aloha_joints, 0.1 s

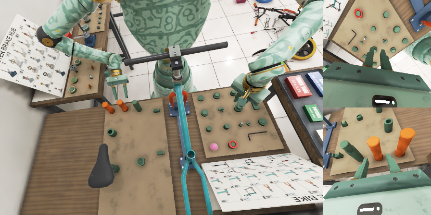R joints 41 70 -118 124 -27 -84 149, 291 -319 73, 82 1 -58, 1 -100 0, 50. L joints 102 45 -112 99 115 -84 21, 492 238 217, -1 0 -100, -84 -54 1, 19. Torso joints 321. Base. Camera 746 -36 787, -44 -7 -90, 10 99 -13
[1.784, 0.780, -1.953, 1.733, 2.006, -1.473, 0.367, 0.17, 0.720, 1.229, -2.055, 2.172, -0.468, -1.462, 2.594, 0.46, 0.321, 0.000, 0.000, 0.000]

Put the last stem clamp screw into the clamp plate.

[1.742, 0.776, -1.986, 1.663, 1.965, -1.396, 0.620, 0.17, 0.720, 1.229, -2.055, 2.172, -0.468, -1.462, 2.595, 0.46, 0.321, 0.000, 0.000, 0.000]
